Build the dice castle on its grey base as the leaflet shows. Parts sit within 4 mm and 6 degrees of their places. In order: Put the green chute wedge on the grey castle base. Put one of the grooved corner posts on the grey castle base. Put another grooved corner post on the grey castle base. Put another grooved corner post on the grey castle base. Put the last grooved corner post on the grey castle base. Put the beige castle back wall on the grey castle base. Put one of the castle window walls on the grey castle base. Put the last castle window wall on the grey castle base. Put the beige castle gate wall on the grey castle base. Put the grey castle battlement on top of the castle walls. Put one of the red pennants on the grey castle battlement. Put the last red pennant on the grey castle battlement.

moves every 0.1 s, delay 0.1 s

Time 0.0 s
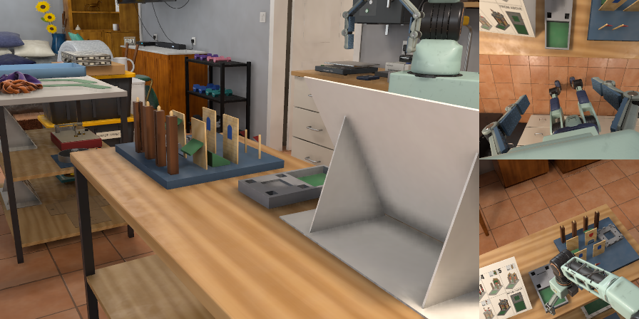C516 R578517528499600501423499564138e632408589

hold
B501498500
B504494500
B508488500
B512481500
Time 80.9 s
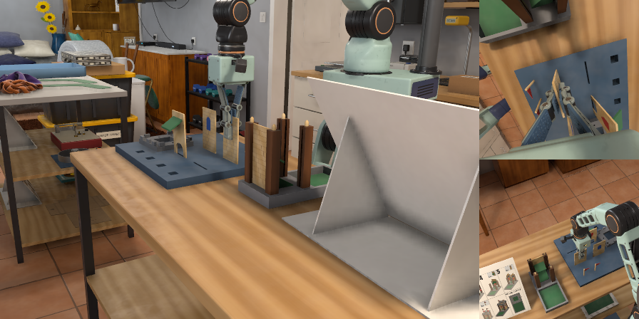C516 R495566534499600499416499445003e542430573

hold
R500490501
R501479500
R503471496500505500500
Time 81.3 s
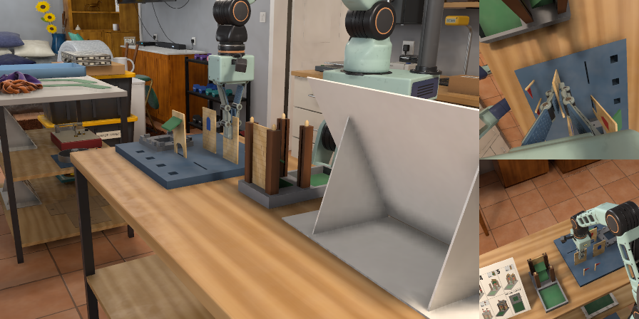C516 R495565535499600499416499445002e542429574

R505468491500511500500
R507472487500515500500
R508477485501518500500
R508482485501518499500
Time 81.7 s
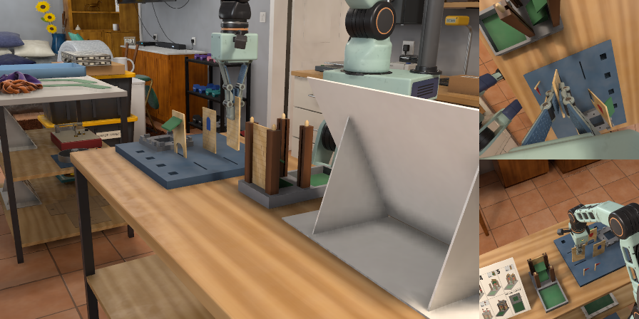C516 R497552531498600499409498458002e549424575

R508484484500518499500
R508484485500518500500
R508484485500518500500
R509485485500518500500
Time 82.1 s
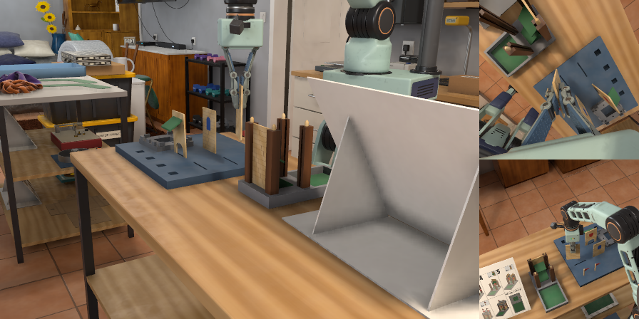C516 R501545524499600500401499484002e554422573

R508486485500518500500
R509486484500518500500
R508487484500518500500
R509487485500518500500
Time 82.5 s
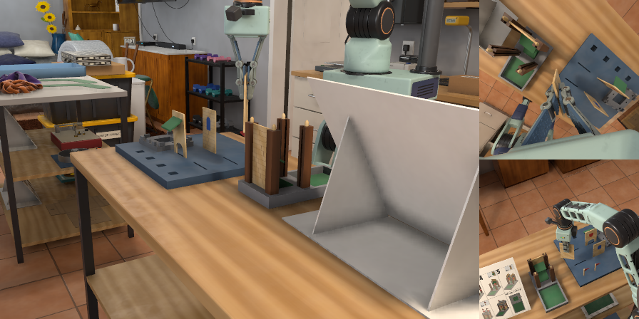C516 R504538518499600501401499512002e559421571

R509486485500518500500
R509486485500518500500
R509487485500518499500
R508487485500518500500
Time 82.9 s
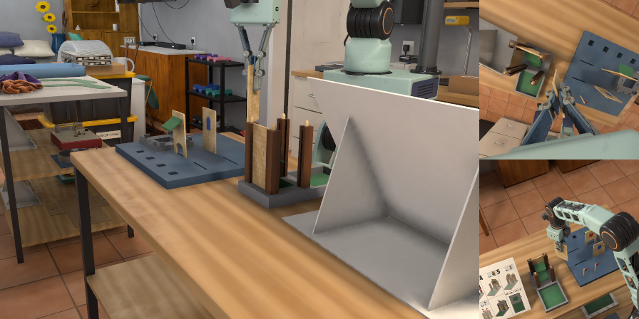C516 R508532511499600501407498538002e562421569

R508487485500518500500
R508488484500518500500
R508489485500518500500
R508490485500518500500
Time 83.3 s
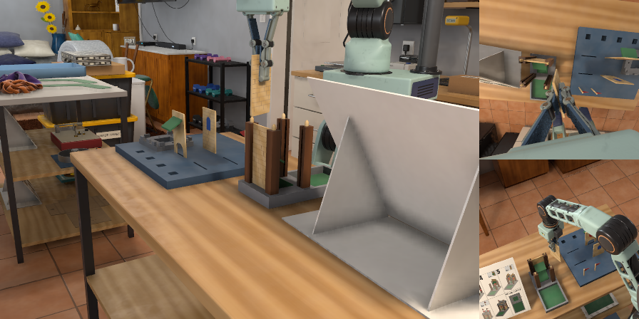C516 R512526504499600501421498562002e565421566

R508492485499518500500
R507497487500516500500
R506501489500514500500
R504508492500508500500
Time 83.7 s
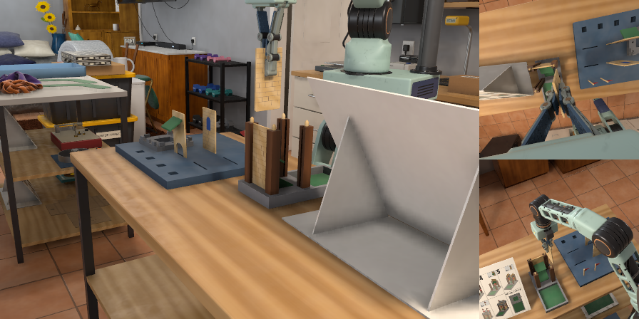C516 R515523498499600502440498580002e567422563

R501513496500503500500
R500510499499501500500
Re503500498
hold
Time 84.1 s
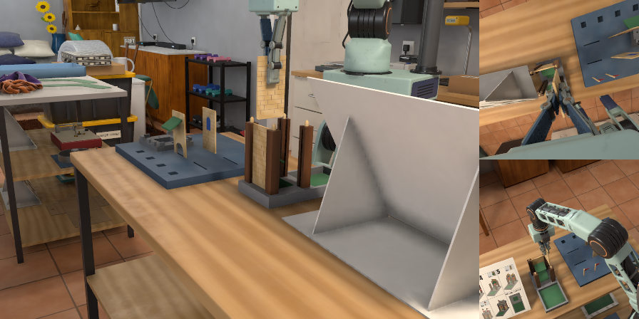C516 R516527496500600502447499585002e567423561

hold
hold
hold
hold
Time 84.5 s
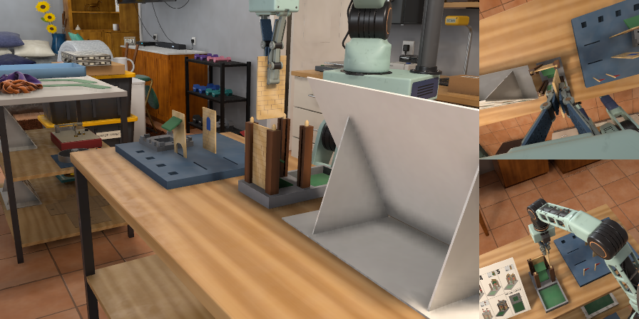C516 R516527496500600501447499585002e568423561

hold
R499501501
R497503501
R498504501
R499504500
R500504500
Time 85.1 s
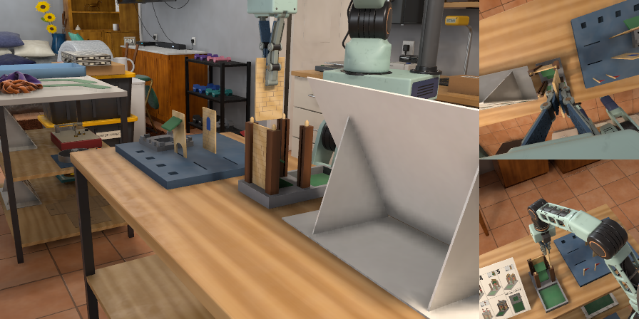C516 R515528496500600501447499585002e567424561

R500505500
R500506500
R500505500
hold
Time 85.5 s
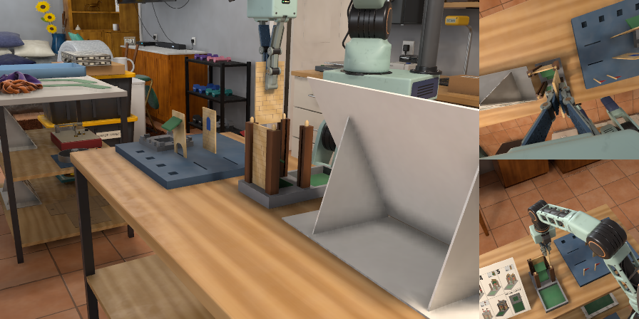C516 R515530496500600501447499585002e567424560

hold
R500500500
hold
R500501500
R501506500500499500500
R501513500
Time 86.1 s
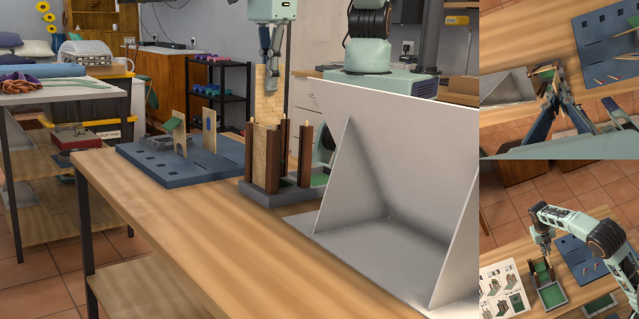C516 R515531496500600501447499585002e567424560

R500521500
R499526500
R500530500
R500529500
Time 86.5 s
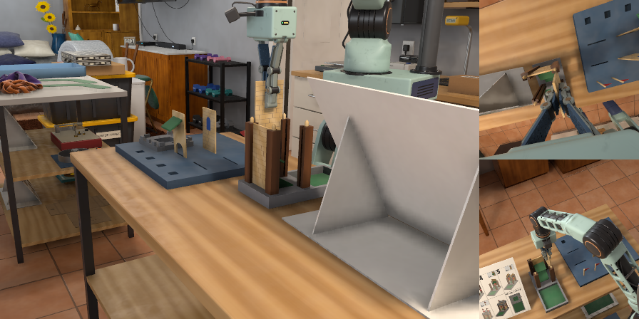C516 R515541496500600501446499584002e565427557

R500527500
R500525500
R500523500
R500520500
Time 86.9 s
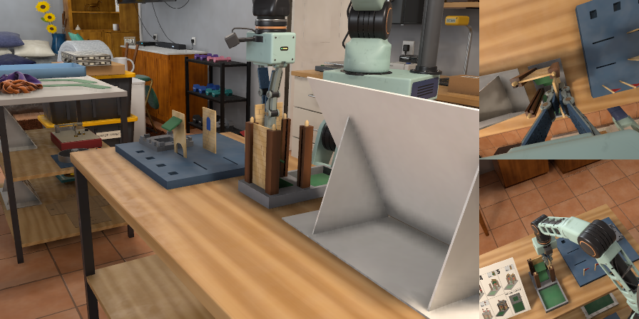C516 R515553496500600501446499584002e563431553

R500516501
R500513500
R500510500
R500508500
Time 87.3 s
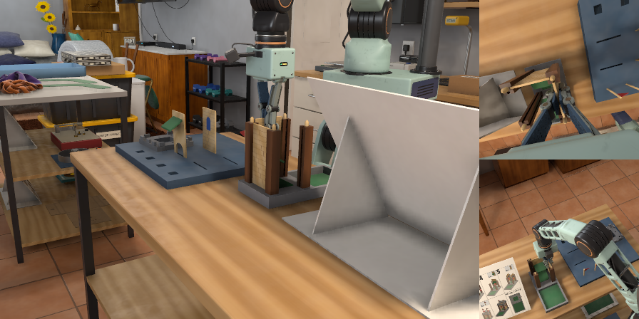C516 R515559496499600501446499584002e561433550

hold
hold
R500501500
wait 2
R500501500500501500514
R500501500500501500510
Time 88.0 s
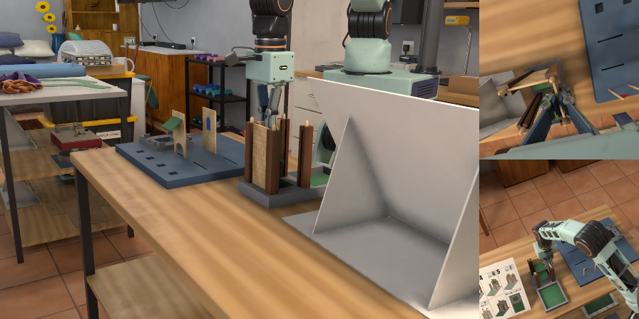C516 R515561496500600501446499584002e560434550

hold
hold
hold
hold
